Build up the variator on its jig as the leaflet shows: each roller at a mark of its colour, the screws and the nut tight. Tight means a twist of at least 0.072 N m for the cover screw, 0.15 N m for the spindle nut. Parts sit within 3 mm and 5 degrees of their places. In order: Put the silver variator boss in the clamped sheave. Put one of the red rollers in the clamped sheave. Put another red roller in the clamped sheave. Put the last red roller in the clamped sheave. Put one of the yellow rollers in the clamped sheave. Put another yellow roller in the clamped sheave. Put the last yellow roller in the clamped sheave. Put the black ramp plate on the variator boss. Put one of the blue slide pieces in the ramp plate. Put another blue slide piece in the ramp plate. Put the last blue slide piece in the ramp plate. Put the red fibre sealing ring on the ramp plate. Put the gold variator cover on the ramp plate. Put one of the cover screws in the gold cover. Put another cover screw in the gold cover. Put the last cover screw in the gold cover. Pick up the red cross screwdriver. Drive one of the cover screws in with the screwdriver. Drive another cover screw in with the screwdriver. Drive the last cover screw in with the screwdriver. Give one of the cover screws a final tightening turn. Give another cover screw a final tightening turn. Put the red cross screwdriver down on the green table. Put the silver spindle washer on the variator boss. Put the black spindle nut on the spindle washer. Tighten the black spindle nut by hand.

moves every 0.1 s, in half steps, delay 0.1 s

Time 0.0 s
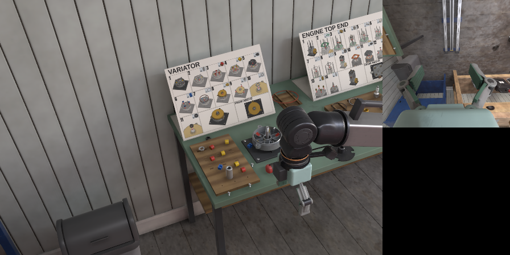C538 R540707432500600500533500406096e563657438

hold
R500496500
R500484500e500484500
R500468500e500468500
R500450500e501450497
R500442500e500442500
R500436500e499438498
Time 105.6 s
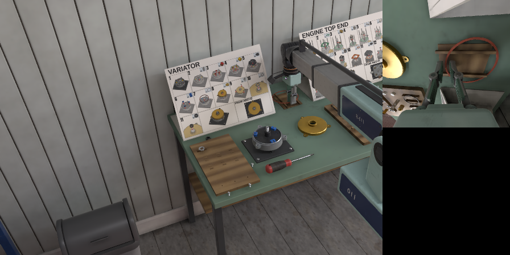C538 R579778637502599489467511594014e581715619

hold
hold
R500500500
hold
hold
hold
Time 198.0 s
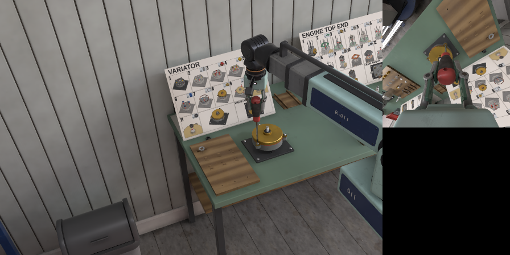C538 R532725558500600500400500508031e545669537

R500500496500348500500
R501500497500350500500
R503500496500350500500
R503500496500350500500
R503500496500348500500
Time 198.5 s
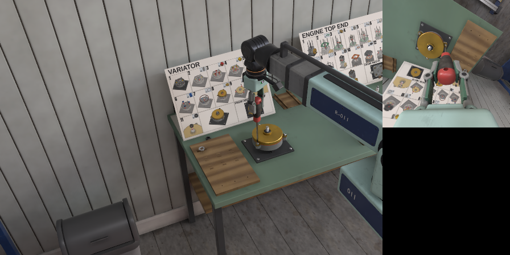C538 R532725557500600500438500421031e546669536

R504500498500348500500
R504500498500348500500
R504500500500350500500
R504500500500350500500
R503502501500358500500
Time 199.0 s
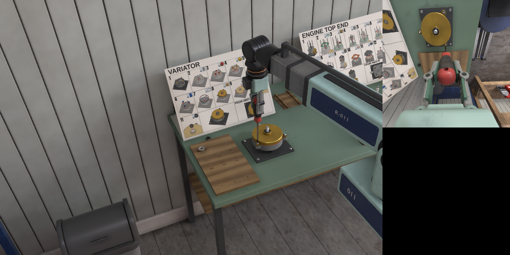C538 R533725557500600500542500409031e546669536

R503510501500398500500
R500516500500452500500
R500516500500530500500
R497508499500592500500
R497506499500634500500
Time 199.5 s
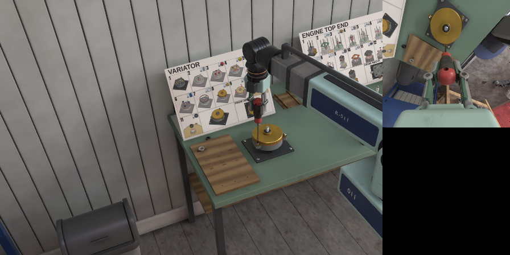C538 R533727557500600500576500435031e546670536

R496506500500650500500
R496506500500654500500
R496506502500654500500
R495506503500654500500
R497506504500654500500
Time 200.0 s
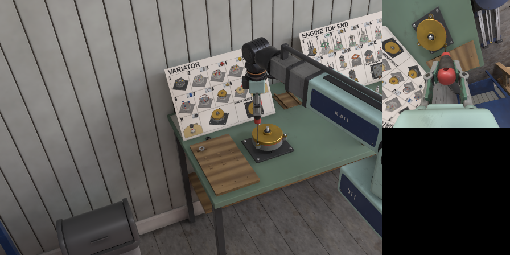C538 R532727557500600500481500402031e546670536

R497506504500654500500
R498506505500654500500
R500506504500656500500
R500506504500656500500
R502506504500656500500
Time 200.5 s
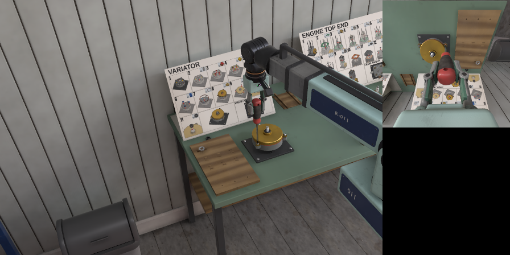C538 R532727558500600500404500474031e545671537

R502506504500654500500
R502506504500654500500
R504506503500654500500
R504506503500654500500
R503506501500654500500
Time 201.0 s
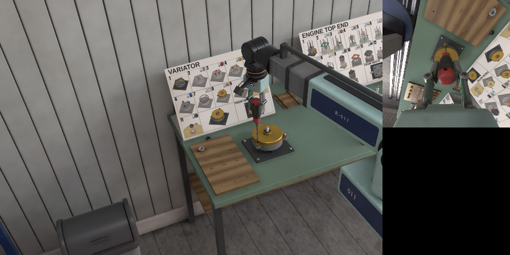C538 R532727558500600500434500575031e546671537

R503506501500654500500
R504506498500656500500
R504506498500656500500
R504506498500648500500
R502506499500606500500
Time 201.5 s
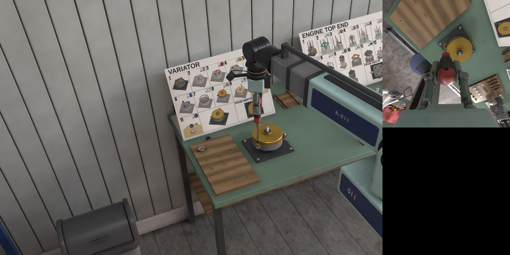C538 R533727558500600500537500593031e546671537

hold
hold
hold
hold
R500494500500496500500
R500482500500484500500
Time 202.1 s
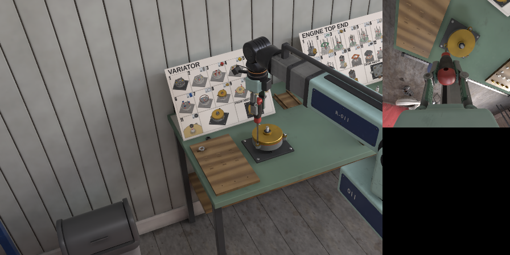C538 R533727558500600500567500574031e547671537

R505472502500454500500
R512466503500420500500
R521472506500390500500
R524478508500374500500
R526486507500366500500
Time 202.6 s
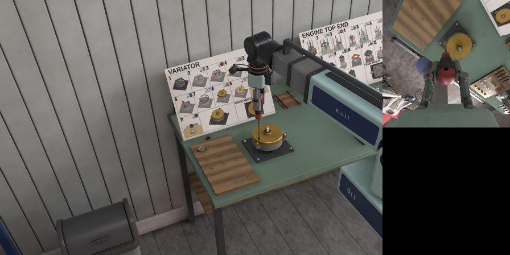C538 R535722559500600500534500594031e548666537

R524490508500362500500
R524492508500360500500
R524494508500360500500
R524496508500360500500
R523496507500360500500
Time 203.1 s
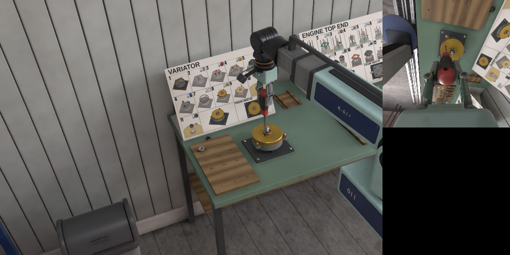C538 R540720561500600500440500580031e552665539

R521496506500360500500
R521498507500362500500
R521498507500362500500
R521500507500362500500
R521500506500360500500
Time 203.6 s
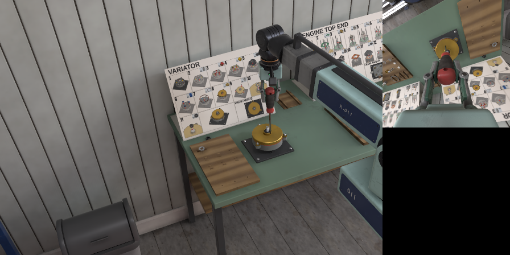C538 R545719562500600500400500491031e556664540

R521500506500360500500
R521500507500360500500
R523502507500360500500
R523502507500360500500
R523502507500360500500
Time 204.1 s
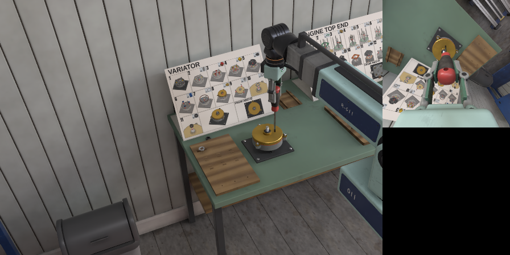C538 R549719564500600499455500411031e560664541

R521502507502362499500
R521504507500362500500
R523506507500362500500
R524506508500360500500
R526508507501360502500
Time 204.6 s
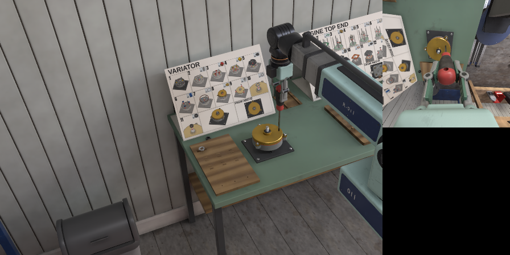C538 R555720565500600500560500420031e565665543

R526512507501362502500
R526520507500370500500
R523526507500384500500
R516528506500422500500
R508526503500468500500
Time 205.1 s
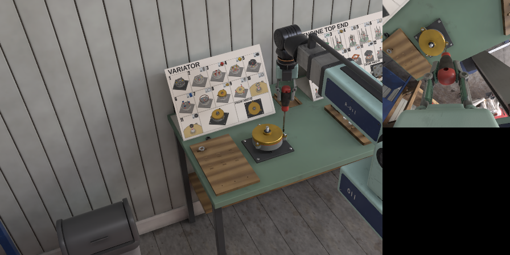C538 R560724567500600500600500501031e569669544

R502516499500536500500
R499508498502594499500
R496508497500634500500
R497508499500650500500
R496508500500654500500
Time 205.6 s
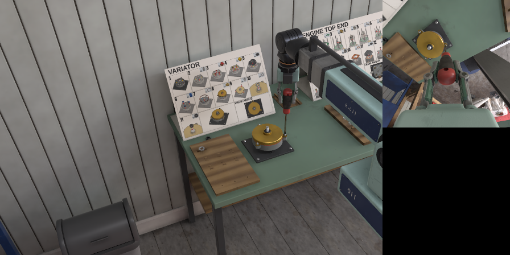C538 R560726567500600500595500470031e569670543

R496508500500654500500
R496508500500654500500
R495508503500654500500
R495508503500656500500
R495508504500656500500
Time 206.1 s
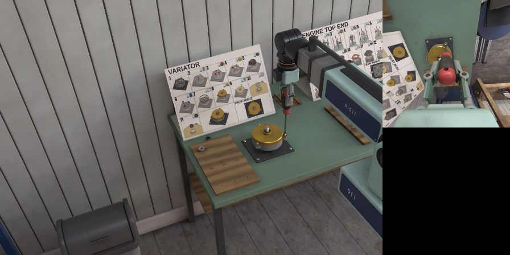C538 R560726566500600500516500401031e569670543

R497508504500656500500
R497506504500654500500
R497506504500654500500
R498506505500654500500
R500506504500654500500
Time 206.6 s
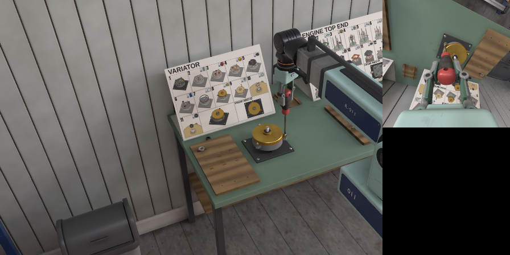C538 R559726567500600500419500442031e568670544

R502506504500654500500
R502506504500654500500
R502506504500654500500
R504506503500654500500
R503506501500654500500
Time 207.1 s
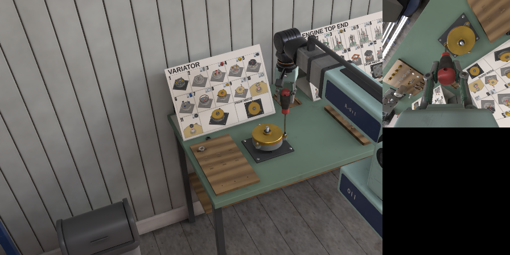C538 R559726568500600500417500556031e568670545

R503506501500656500500
R503506501500656500500
R504506498500656500500
R504506498500654500500
R503506496500654500500
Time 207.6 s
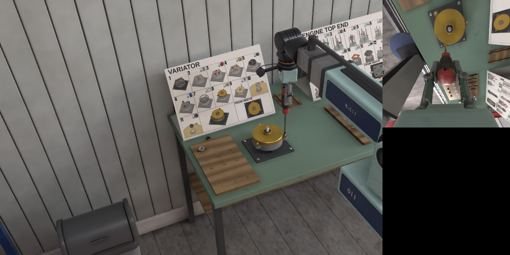C538 R560726568500600500503500600031e569670545

R501506497500646500500
R501506497500606500500
R500506500500558500500
hold
hold
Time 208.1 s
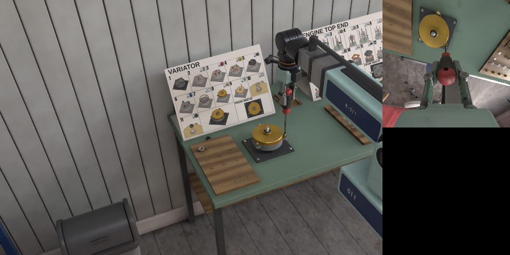C538 R560726567500600500579500561031e569670544

hold
R500496500500496500500
R500486500500482500500
R498484501500442500500
R498488501500398500500
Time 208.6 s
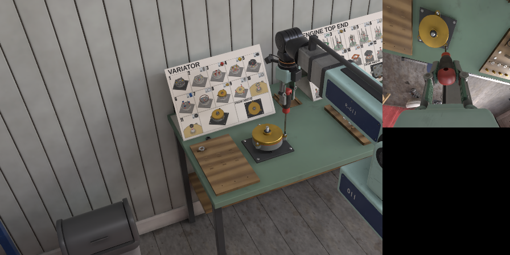C538 R560725568500600500574500568031e569669544

R497496504500366500500
R497500504500352500500
R497500504501350502500
R496500502501350502500
R496500500500350500500
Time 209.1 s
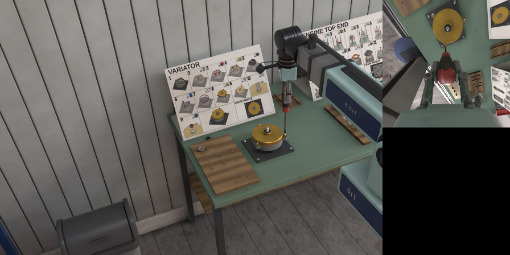C538 R560724568500600500491500600031e569669545

R497500499500350500500
R497500499500348500500
R497500499500348500500
R496500497500348500500
R496500497500350500500
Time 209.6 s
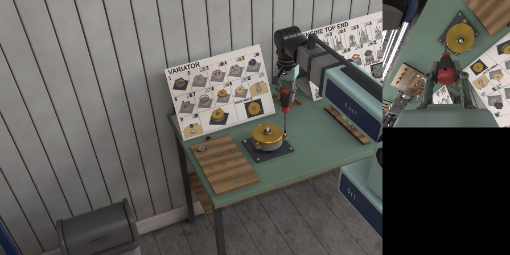C538 R559724568500600500407500537031e568669545

R498500496500350500500
R498500496500350500500
R500500496500348500500
R500500496500348500500
R502500495500348500500
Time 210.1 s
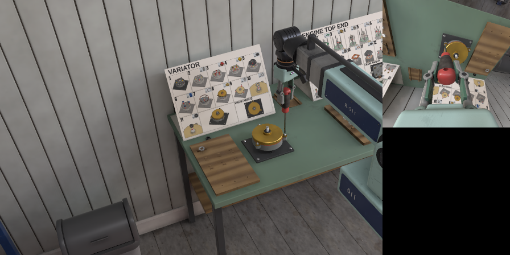C538 R559725567500600500424500435031e568669544

R503500496500350500500
R503500496500350500500
R504500498500350500500
R504500498500348500500
R504502500500356500500
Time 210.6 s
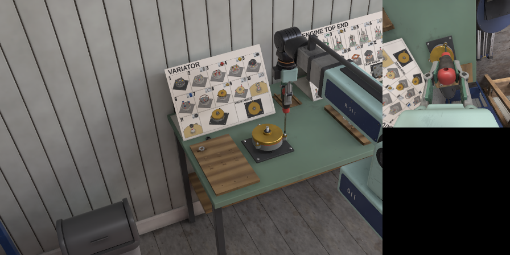C538 R559725567500600500524500403031e568669543

R503508501500398500500
R503516501500454500500
R500514500500532500500
R497510499500592500500
R496508500500634500500
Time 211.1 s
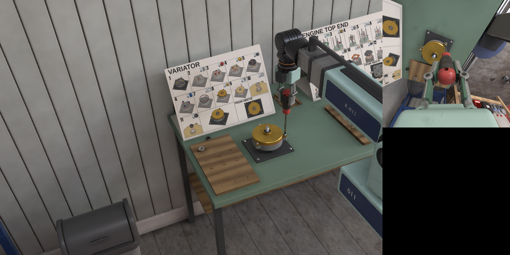C538 R560726566500600500562500421031e569670543

R494506501500648500500
R495506503500654500500
R495506504500654500500
R497506504500654500500
R498506505500654500500
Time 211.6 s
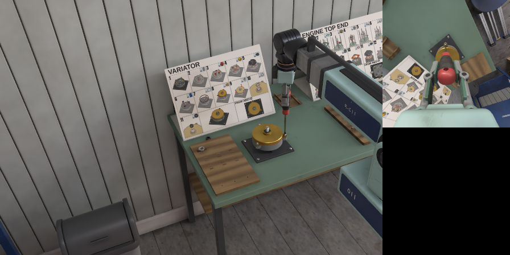C538 R559726567500600500452500412031e568670544

R500506504500654500500
R500506504500654500500
R500506504500654500500
R502506504500654500500
R502506504500656500500
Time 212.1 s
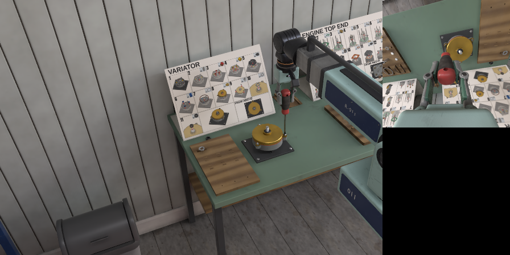C538 R559726568500600500400500504031e568670545

R504506503500656500500
R504506503500656500500
R504506503500654500500
R504506500500654500500
R504506500500654500500
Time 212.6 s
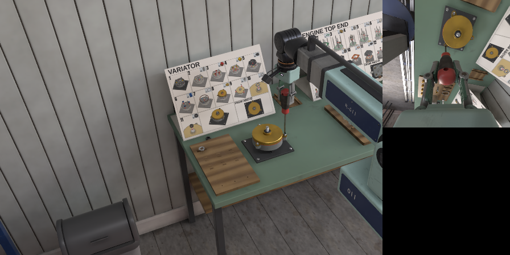C538 R560726568500600500459500591031e569670545

R504506498500654500500
R504506498500654500500
R503506496500654500500
R501506497500646500500
R501506497500606500500
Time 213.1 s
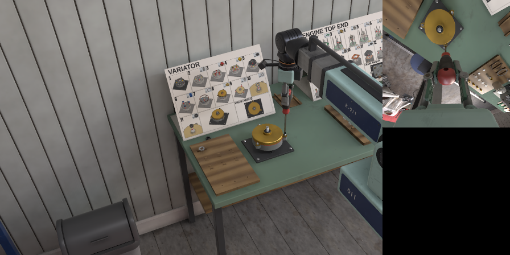C538 R560726568500600500555500584031e569670544

R499506498500558500500
R500506500
hold
hold
R500496500500496500500
R500486500500482500500
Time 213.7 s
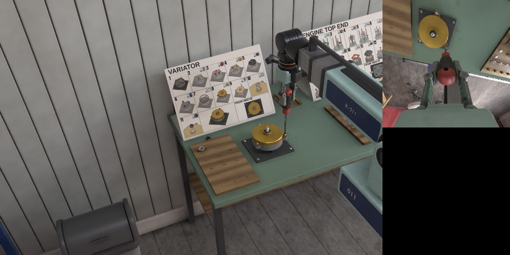C538 R561726567500600500580500560031e569670544

R499484503500442500500
R499488503500398500500
R497496504500366500500
R497500504500352500500
R496500502500350500500
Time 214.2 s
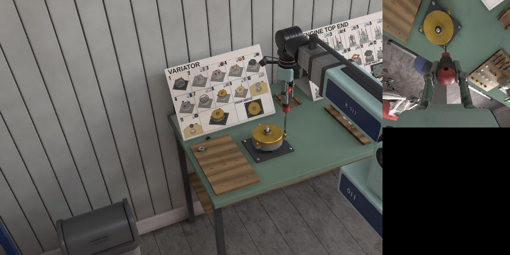C538 R560725568500600500544500590031e569669544

R496500502500350500500
R496500502500350500500
R496500500500350500500
R496500500500348500500
R496500497500348500500
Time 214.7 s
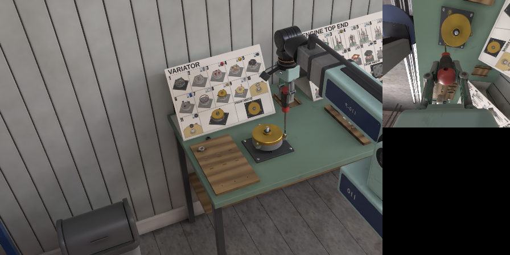C538 R560725568500600500440500580031e569669545

R496500497500348500500
R498500496500350500500
R498500496500350500500
R498500496500350500500
R500500496500350500500
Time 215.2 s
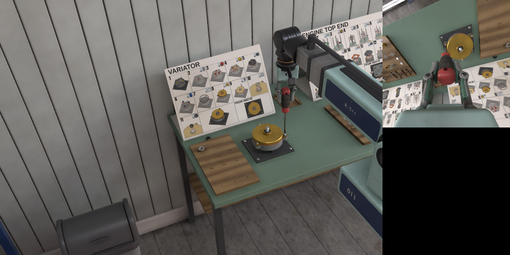C538 R559725568500600500401500484031e568669544

R500500496500350500500
R502500495500348500500
R503500496500348500500
R503500496500348500500
R504500498500350500500
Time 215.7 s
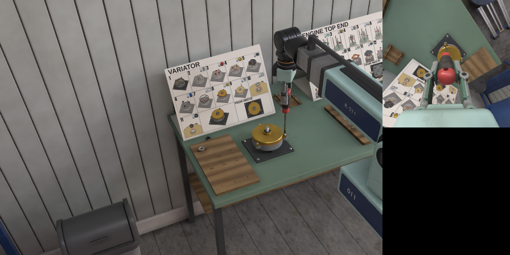C538 R559725567500600500470500405031e568669543

R504500498500350500500
R504502500500358500500
R503510501500398500500
R503516501500452500500
R500514500500530500500
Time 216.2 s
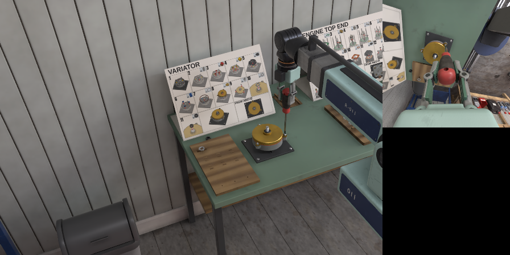C538 R560725566500600500566500425031e569669543

R497508499500592500500
R496508500500634500500
R496506500500650500500
R496506502500654500500
R495506504500654500500
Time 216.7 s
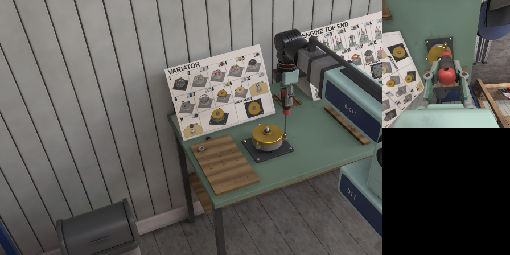C538 R559726566500600500516500401031e568670543

R495506504500654500500
R498506505500654500500
R498506505500656500500
R500506504500656500500
R500506504500654500500
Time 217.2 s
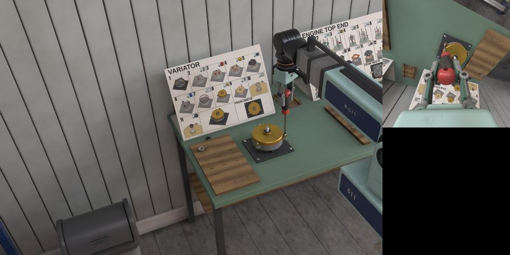C538 R559726567500600500419500442031e568670544

R502506504500654500500
R502506504500654500500
R504506503500656500500
R504506503500654500500
R505506502500654500500
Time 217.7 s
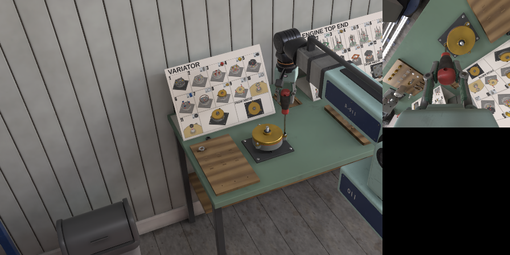C538 R559726568500600500412500547031e568670545

R504506500500654500500
R504506500500656500500
R504506498500656500500
R504506498500656500500
R503506496500654500500
